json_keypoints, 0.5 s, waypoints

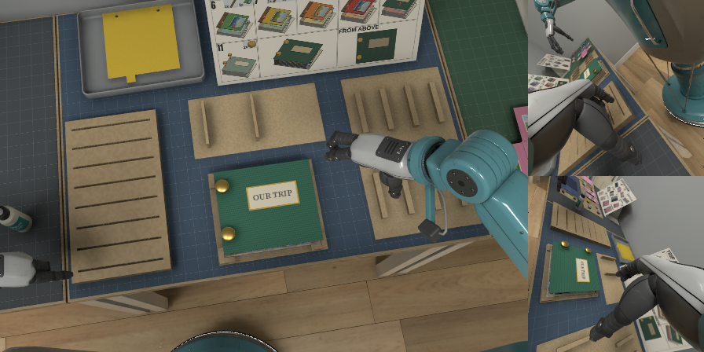R 424 -333 196, 4 2 -100, 66 75 4, 96, tips 15 -12 123, 21 105 124, 4 106 126. L 345 227 94, 0 0 -100, -1 100 0, 71, tips 15 12 123, 15 -104 124, 6 -44 74. Base. Camera 199 -143 979, 29 -4 -95, -14 -99 0
{"right": {"points": [419.3, -335.1, 315.8, 385.9, -376.0, 193.4, 463.0, -289.5, 198.4], "thumb": [15.1, -12.3, 122.8], "index": [21.2, 105.4, 124.1], "middle": [4.4, 106.0, 125.6]}, "left": {"points": [345.1, 226.7, 213.8, 344.5, 272.3, 93.8, 345.5, 181.2, 93.8], "thumb": [14.9, 12.1, 122.7], "index": [15.0, -104.2, 124.2], "middle": [6.5, -43.8, 73.9]}, "base": [0.0, 0.0, 0.000]}

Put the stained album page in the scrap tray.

{"right": {"points": [405.6, -358.8, 311.9, 369.1, -403.5, 191.8, 442.8, -313.9, 192.1], "thumb": [15.1, -12.4, 122.8], "middle": [4.4, 106.2, 125.5]}, "left": {"points": [345.2, 226.5, 213.6, 344.7, 272.3, 93.6, 345.7, 180.9, 93.5], "thumb": [15.7, 12.1, 122.8], "index": [15.0, -106.1, 123.9], "middle": [6.5, -43.9, 73.4]}}
